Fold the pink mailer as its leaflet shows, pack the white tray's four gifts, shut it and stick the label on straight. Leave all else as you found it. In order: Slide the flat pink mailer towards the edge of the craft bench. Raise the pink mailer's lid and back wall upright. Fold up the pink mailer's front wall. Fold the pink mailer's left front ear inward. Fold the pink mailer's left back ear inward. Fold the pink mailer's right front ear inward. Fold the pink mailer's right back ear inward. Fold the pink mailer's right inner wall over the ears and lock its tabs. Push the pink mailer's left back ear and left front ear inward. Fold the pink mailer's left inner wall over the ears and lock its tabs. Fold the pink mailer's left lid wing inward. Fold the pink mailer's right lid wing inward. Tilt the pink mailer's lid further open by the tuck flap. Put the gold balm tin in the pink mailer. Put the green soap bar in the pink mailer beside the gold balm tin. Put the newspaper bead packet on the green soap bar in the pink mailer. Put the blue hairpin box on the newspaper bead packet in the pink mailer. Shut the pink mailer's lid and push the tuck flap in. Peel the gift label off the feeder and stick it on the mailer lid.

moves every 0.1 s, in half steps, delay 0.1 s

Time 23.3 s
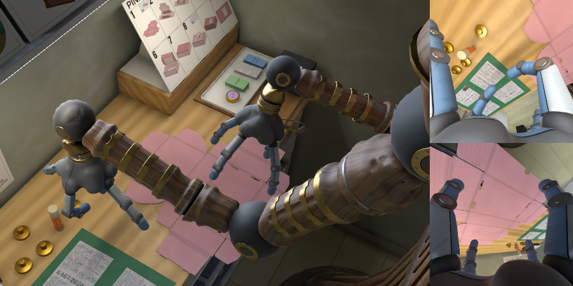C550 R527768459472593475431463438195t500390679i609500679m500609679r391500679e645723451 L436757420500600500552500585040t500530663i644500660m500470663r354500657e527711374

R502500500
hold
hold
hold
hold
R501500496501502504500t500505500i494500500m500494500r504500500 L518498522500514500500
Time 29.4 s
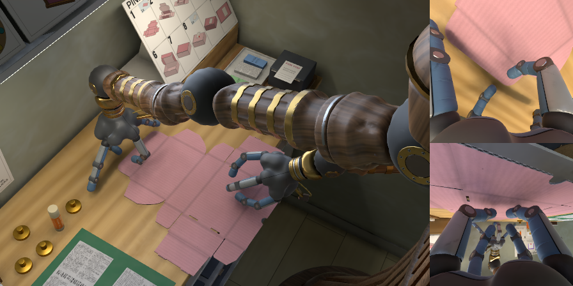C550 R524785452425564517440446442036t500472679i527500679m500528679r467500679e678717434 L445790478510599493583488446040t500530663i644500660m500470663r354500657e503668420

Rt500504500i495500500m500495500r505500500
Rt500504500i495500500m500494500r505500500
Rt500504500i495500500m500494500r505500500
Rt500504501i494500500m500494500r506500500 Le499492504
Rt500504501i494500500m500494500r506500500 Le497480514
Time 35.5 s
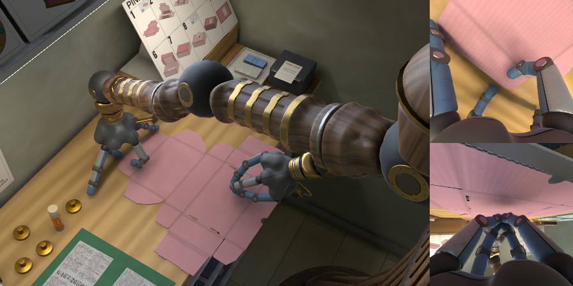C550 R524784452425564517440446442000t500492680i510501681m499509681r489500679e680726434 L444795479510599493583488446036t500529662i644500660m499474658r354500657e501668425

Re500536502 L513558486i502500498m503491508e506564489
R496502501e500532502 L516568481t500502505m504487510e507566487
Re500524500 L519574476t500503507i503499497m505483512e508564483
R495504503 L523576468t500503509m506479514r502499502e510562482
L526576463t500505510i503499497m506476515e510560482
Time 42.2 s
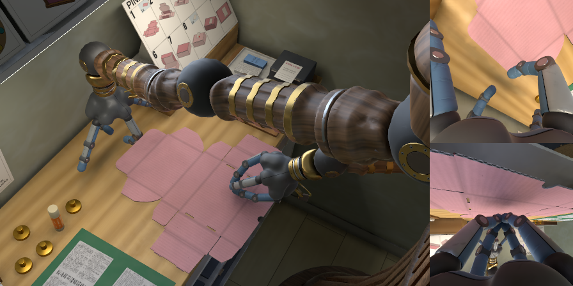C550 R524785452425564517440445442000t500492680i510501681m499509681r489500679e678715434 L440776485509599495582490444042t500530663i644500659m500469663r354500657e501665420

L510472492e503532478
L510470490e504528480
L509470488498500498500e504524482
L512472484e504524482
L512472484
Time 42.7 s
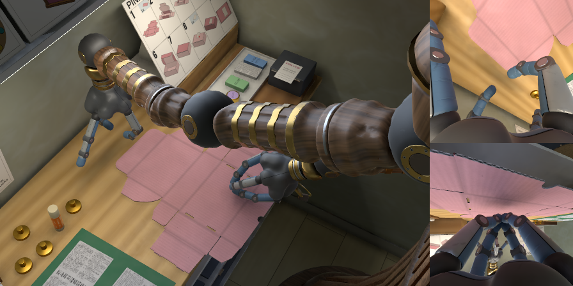C550 R524785452425564517440445442000t500492680i510501681m499509681r489500679e678716434 L441769483509599494582489445042t500530663i644500659m500469663r354500657e503677412

L512472484
L512476484498498500500
L511478486
L511484488
L506488491
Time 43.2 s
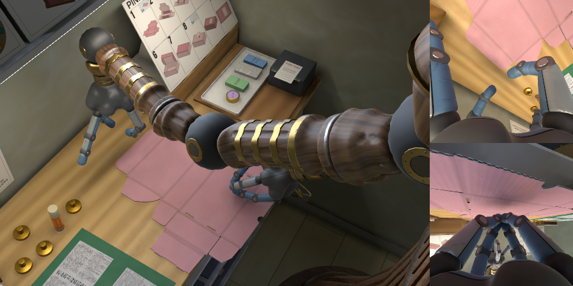C550 R524785452425564517440446442000t500492680i510501681m499509681r489500679e678716434 L444762479509599494583489445042t500530663i644500659m500469663r354500657e505685405

L504494493
L503496497
hold
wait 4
L500500498
hold
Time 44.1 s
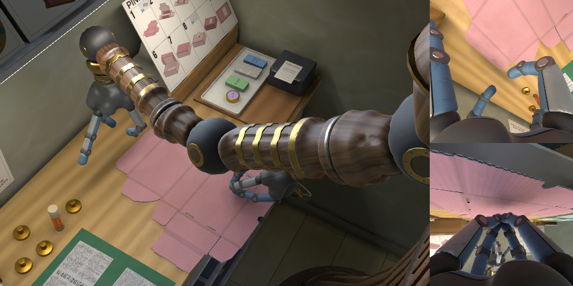C550 R524785452425564517440446442000t500492680i510501681m499509681r489500679e678716434 L444760478510599493583488445042t500530663i644500659m500469663r354500657e506686404

hold
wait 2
L502500498
Re498510502 L502506498e499502506
R500498498e500518502 L502512498e499510506
Re502524502 L502520498e497518505
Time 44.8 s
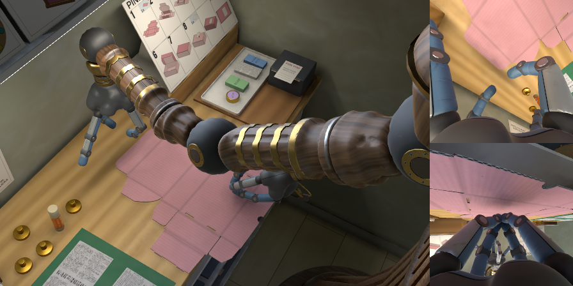C550 R524785452425565517440446442000t500492680i510501681m499509681r489500679e678716434 L444762478510599493583488445042t500530663i644500659m500469663r354500657e506686405

Re502528502 L500524498e497522503
Re502534502 L501530496e497528503
R500496500e502536502 L502534498e497532503
Re502538502 L502536498e497532505
Re502538502 L502536498e497532505
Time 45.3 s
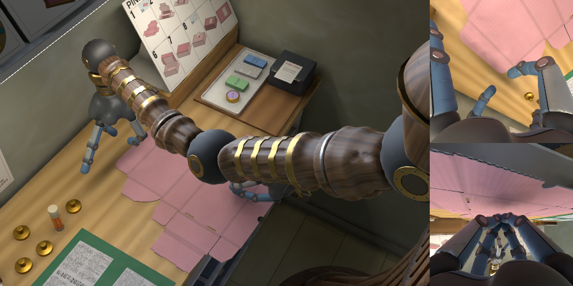C550 R524784452425564517440446442000t500492680i510501681m499509681r489500679e680724434 L444771478510599493583488445042t500530663i644500659m500469663r354500657e506694405

Re500538502 L502536498e497532503
R502500498e500538502 L502534498e497532503
Re500538502 L500530498e495530503
Re498532502 L500524498e497524503
Re496524501 L502518498e497516503
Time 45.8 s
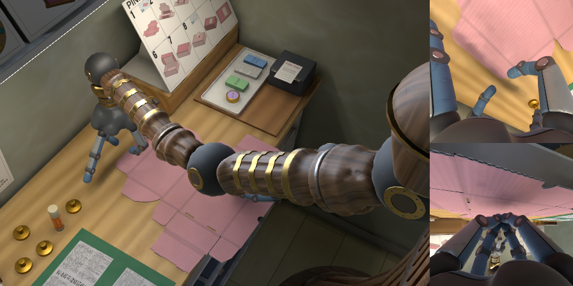C550 R524785452425564517440446442000t500492680i510501681m499509681r489500679e681734435 L444781478510599493583488445042t500530663i644500659m500469663r354500657e506705405

R500500498 L502512498e497508503
L503506497e497502505
Le497496505
L502500498
hold
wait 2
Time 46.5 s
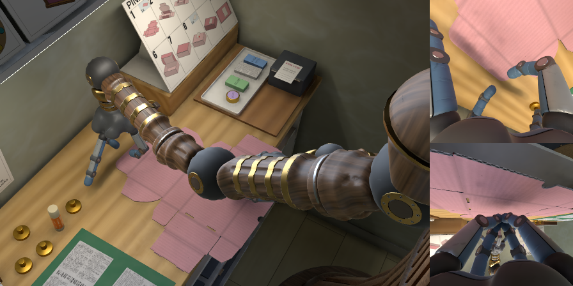C550 R524785452425564517440446442000t500492680i510501681m499509681r489500679e681737435 L444783478510599493583488445042t500530663i644500659m500469663r354500657e506708405

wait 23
R500506500 L502514502
R500512502 L501530506
R498512502 L502536509498500500500
R498510502 L502532509
R500510502 L503522505
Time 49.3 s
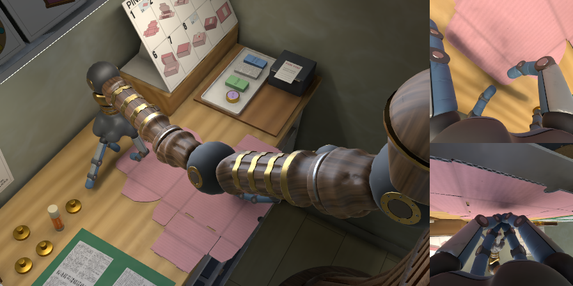C550 R524787452425564517440446442000t500492680i510501681m499509681r489500679e680737435 L444789479510599492583487446042t500530663i644500659m500469663r354500657e505705408

R500512500 L502512498
R498512500 L501508496
R498512500 L501508496
hold
Rt500525483i464499473m501464473r532500476
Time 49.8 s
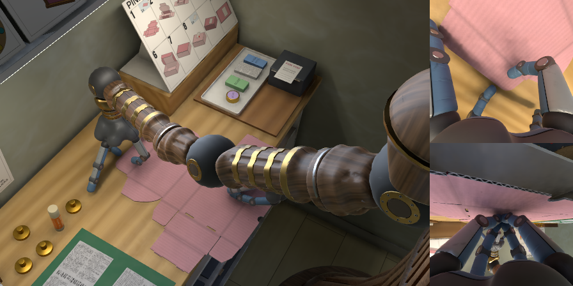C550 R523790453425564517440445442000t500492680i509501681m499510681r489500679e679738435 L444794480510599492583487445042t500530663i644500659m500469663r354500657e505704409

L502498498
hold
hold
L500500498
L502502498
hold
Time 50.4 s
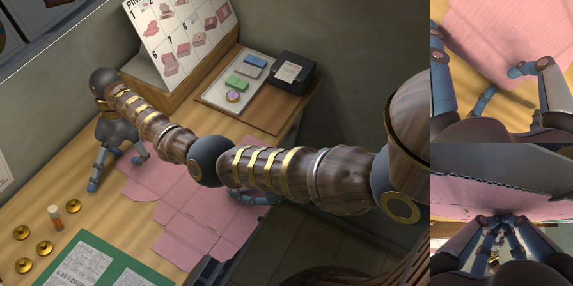C550 R523790453425564517440445442000t500492680i509501681m499510681r489500679e679738435 L444794480510599492583487445042t500530663i644500659m500469662r354500657e505704409

L507500495
L509500494
L510500492
L510500492m501499501
L510500492
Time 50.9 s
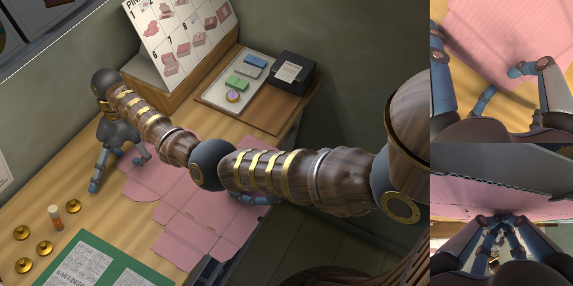C550 R523790453425564517440445442000t500492680i509501681m499510681r489500679e679738435 L446794479510599493583488445041t500530663i644500659m500470662r354500657e506706408

L512502490
L512502490m501502501
Lm500504500
L509504496
Lm500506499
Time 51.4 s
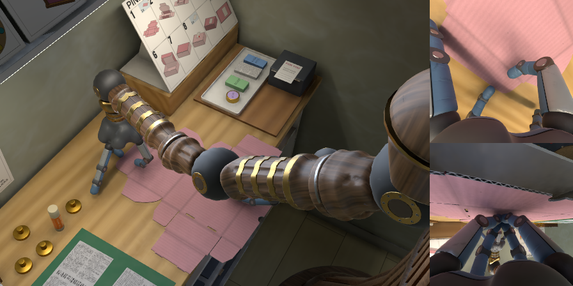C550 R523790453425564517440445442000t500492680i509501681m499510681r489500679e679738435 L447794478509599493583488445046t500530663i644500659m500465664r354500657e508709405

Lm500507498
L507504495m500508498
L507500495
L507494495m501508497
L507490495m501509497
Rr533500476 L507488497m501508496
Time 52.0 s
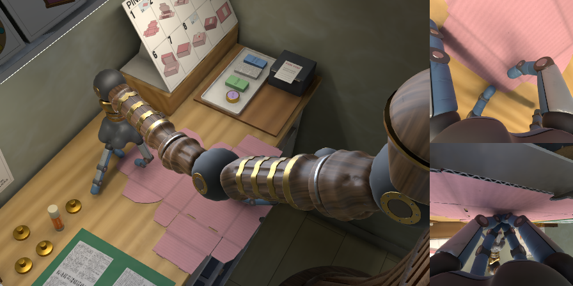C550 R523790453425564517440445442000t500492680i509501681m499510681r489500679e679738435 L447793478510599493583488446043t500530663i644500659m500467665r354500657e508710405

L507488497
L507488497m501507496
L509488498m501507496
L509488496
L507486497m500501498
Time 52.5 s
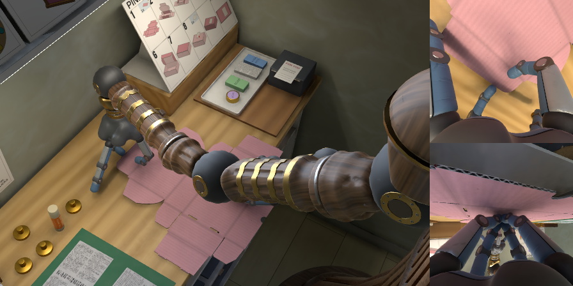C550 R523790452425564517440445442000t500492680i509501681m499510681r489501679e679738435 L448790478510599492583488446039t500530663i644500659m500472662r354500657e509711404

L503484497m499496501
L505486497m499495502
L505488497m500496502
L503492497
hold
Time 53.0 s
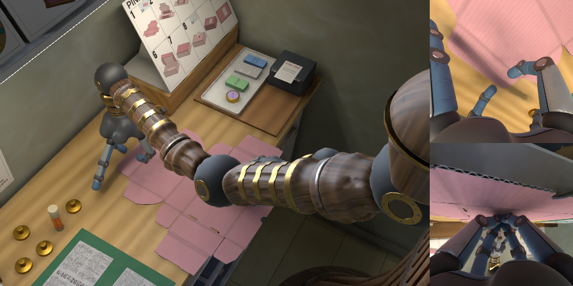C550 R523790452425564517440445442000t500492680i509501681m499510681r489501679e679738435 L449787477510599493583488445040t500530663i644500659m500471662r354500657e509712403

L502498498
hold
L502500502
R500506500 L499506512503500505500
R502508500 L499512524505498507500
L502516531506498509500
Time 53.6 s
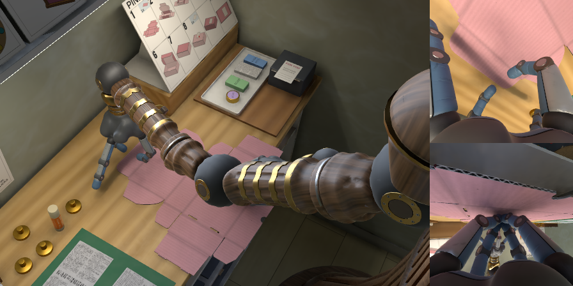C550 R523790453425564517440445442000t500492680i509501681m499510681r489501679e679738435 L449788479508599494583490446041t500530663i644500659m500470663r354500657e510712403

L502516531506498509500
L501514516
L501510504
L502510498
L501510496
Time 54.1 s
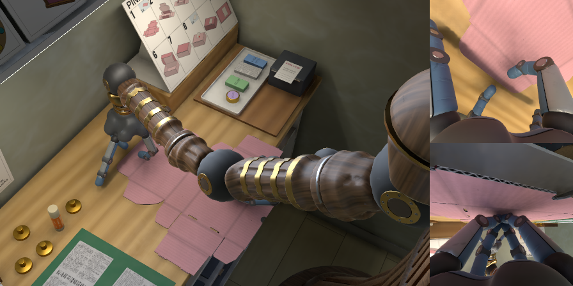C550 R523790453425564517440445442000t500492679i509502681m499510681r489501679e679738435 L449792484504600496584495447041t500530663i644500659m500470663r354500657e511711406

L500508498
L500508500
hold
L502500498
hold
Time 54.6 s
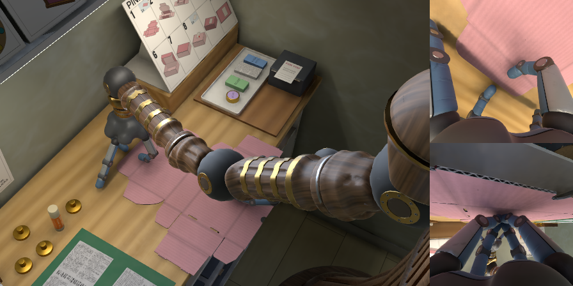C550 R523790453425564517440445442000t500492679i509502681m499510681r489501679e679738435 L449794484504600497584495446041t500530663i644500659m500470663r354500657e511711406

hold
L502498498
L505500497
L508500493
L508500493
L508500493
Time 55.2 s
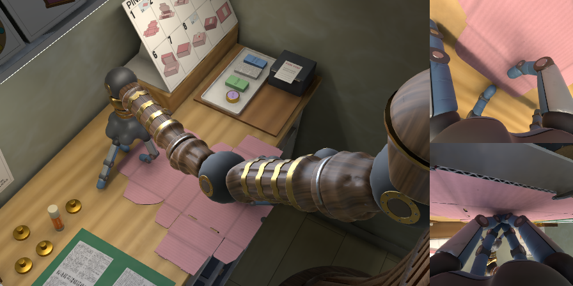C550 R523790453425564517440445442000t500492679i509502681m499510681r489501679e679738435 L450794484504600497584495446041t500530663i644500659m500470663r354500657e512713405

L509498494
L509498494
L507498495
L505500495
Lm500503499
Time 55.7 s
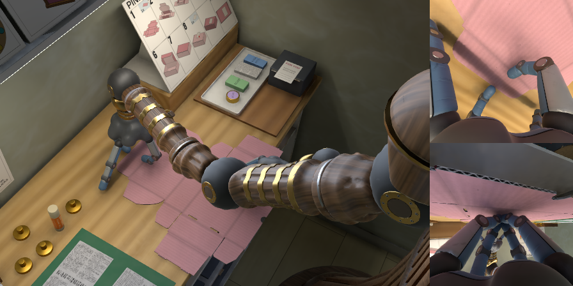C550 R523790453425564517440445442000t500492679i509502681m499510681r489501679e679738435 L451794483503600497584496446044t500530663i644500659m500467664r354500657e513715403

hold
Lm500504498
Lm500505498
L502498498
L503494497m499506498
L503492497
L505492497m499507497
R500508500 L505490497m500507496
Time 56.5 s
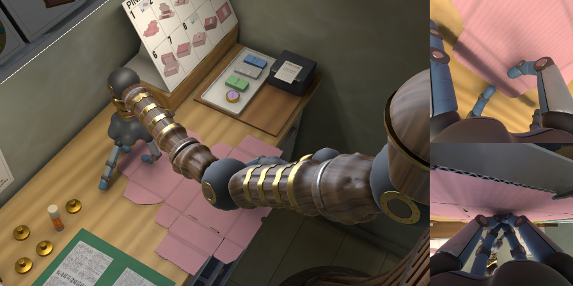C550 R523790453425564517440445442000t500492679i509502681m499510681r489501679e680738435 L451793482503600497584495446044t500530663i644500659m500467664r354500657e513715403

L505488497m500508496
Rm501463472 Lm500508495
Lm500509495
hold
Lm501509495
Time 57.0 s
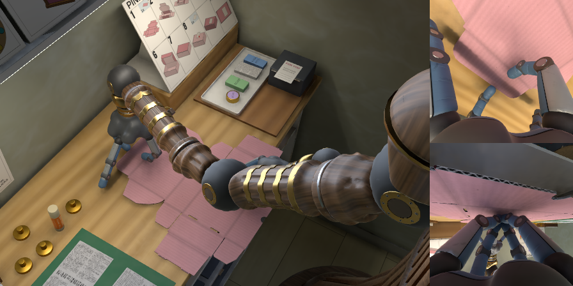C550 R523790453425564517440445442000t500493679i509502681m499510681r489501679e679738435 L451791483503600497584496446044t500530663i644500659m499467664r354500657e513715403

Lm501510494
L507494495
L508488493
L512484492m501511494
L514482493
Rr533499475 L516482491m501513493
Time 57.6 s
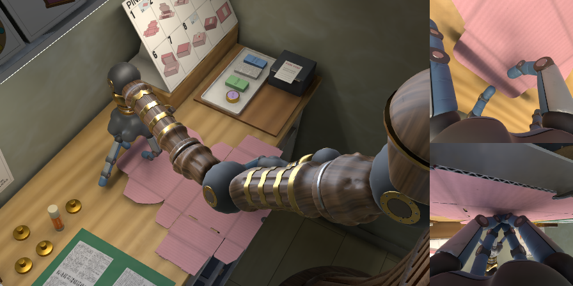C550 R523790452425564517440445442000t500493679i509502680m499510681r489501679e680738435 L452788482503600497584496446044t500530663i644500659m500467664r354500657e514716402

L519482490
L521482488m501512493
L523484487m501513493
L519482488m500497502
L519486488m500492505
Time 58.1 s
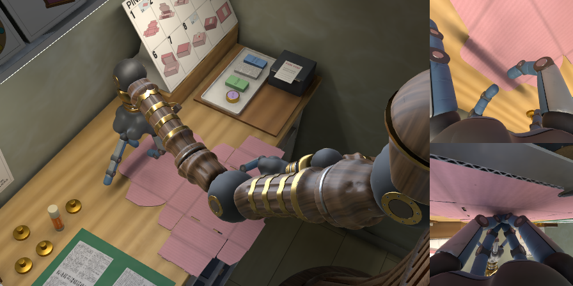C550 R523790452425564517440445442000t500493679i509502680m499510681r489501679e679738435 L457783479503600497584496446032t500530663i644500659m500479657r354500657e516720399

L519490488m500491505
L517492487
L510494490
hold
L500498500
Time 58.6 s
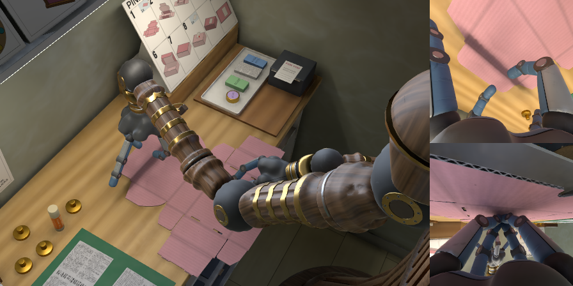C550 R523790452425564517440445442000t500493679i509502680m499510681r489501679e679738435 L461781477503600497584496446041t500530663i644500659m500470663r354500657e519723396

hold
hold
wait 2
L500500500
hold
hold
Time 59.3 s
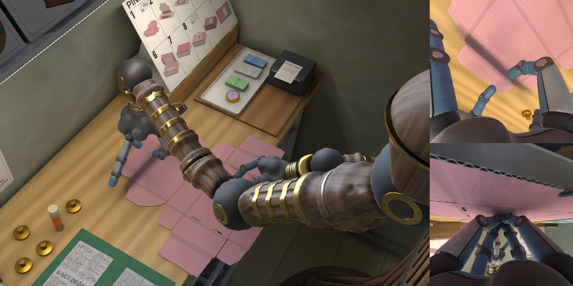C550 R523790452425564517440445442000t500493679i509502680m499510681r489501679e679738435 L460781477504600497584495446042t500530663i644500659m500469663r354500657e519723396

hold
Lt500504503i501500499m500497503r502500502
Lt500519512i493500506m500480513r510500508
Lt500545519i480500514m500451520r523500516
Lt500562513i476500515m500433513r531500518
Lt500554503i475500512m500448503r526500513
Lt500532497m500467496
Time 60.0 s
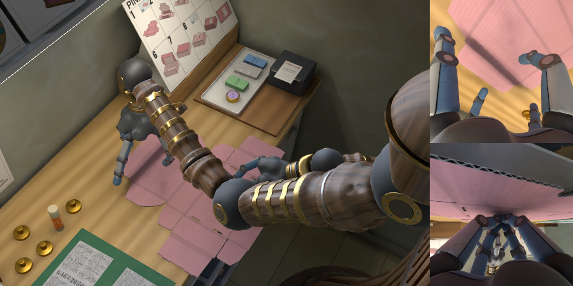C550 R523790452425564517440445442000t500493679i509502680m499510681r489501679e679738435 L460781477504600497584495446132t500575682i624500674m500424683r375500672e519723396

Lt500515497
Lt500507499i499500499
Lt500503500
hold
L501490494504504501500t500493499i495500500m500504499r506500500
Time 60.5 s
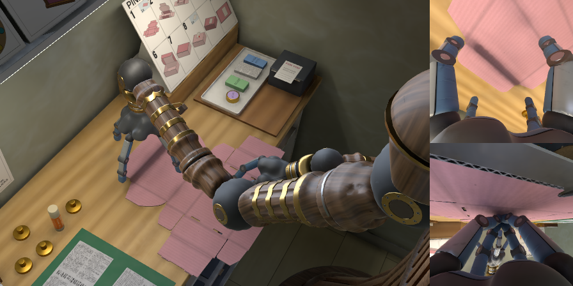C550 R523790452425564517440445442000t500493679i509502680m499510681r489501679e679738435 L460781477504600497584495446196t500610679i610500679m500391679r390500678e519723396

L499474487508512502500t500495499
L498462481510516502500t500496499i495500500m500504499r505500500
L498460479510518500500t500497500i495500500m500504500r505500500
L500464482510518500500i495500500m500505500r505500500
L498464479508516502500t500497500i496500500m500505500r505500500
